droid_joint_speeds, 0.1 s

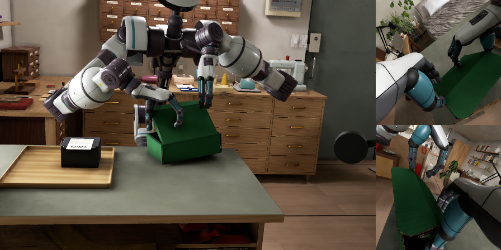R joints 67 43 -27 103 89 -70 -20, 726 -155 993, -1 36 -93, 52 80 30, 89, tips 18 -17 150, 30 93 155, 6 92 155. L joints 96 26 -57 114 51 -104 57, 683 -18 1064, -10 3 -99, -98 19 11, 40, tips 19 -28 153, 30 -88 154, 6 -89 155. Torso joints 435. Base. Camera 2173 -510 1361, -93 27 -24, 27 96 6

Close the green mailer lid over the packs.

[0.02, 0.00, -0.01, 0.01, 0.00, -0.01, 0.02, 0.37, 0.000, 0.000, 0.000, 0.000, 0.000, 0.000, 0.000, 0.000, 0.000, 0.26, -0.15, -0.30, -0.10, 0.23, -0.20, 0.67, 0.77, 0.000, 0.000, 0.000, 0.000, 0.000, 0.000, 0.000, 0.000, 0.000, -0.007, 0.000, 0.000, 0.00]
